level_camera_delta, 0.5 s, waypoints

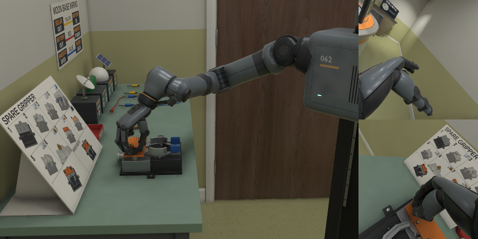R -147 496 1109, 0 100 0, -89 0 -46, 18, tips 16 27 123, 25 60 125, 6 62 124, -13 41 60. L 413 275 680, -98 21 5, 5 -3 100, 96, tips 17 13 122, 29 -106 123, 6 -107 125, -18 -107 121. Camera 1396, -1 34 94, 100 2 0

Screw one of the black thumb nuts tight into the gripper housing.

R501500501500530501485t505527491i499485494m500486493r500501497 L500500500500500500500
